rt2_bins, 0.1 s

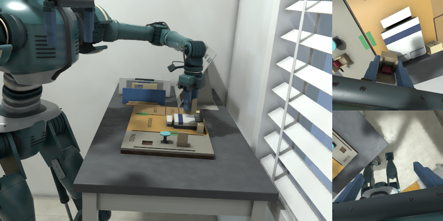R 316 -156 379, 0 0 -100, 0 -100 0, 110. L 418 345 114, 0 0 -100, 15 99 1, 33. Base. Camera 915 -788 487, -44 84 -31, 87 48 7

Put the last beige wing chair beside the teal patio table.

0 128 128 128 128 128 128 0 123 110 128 129 128 103 201 128 128 128
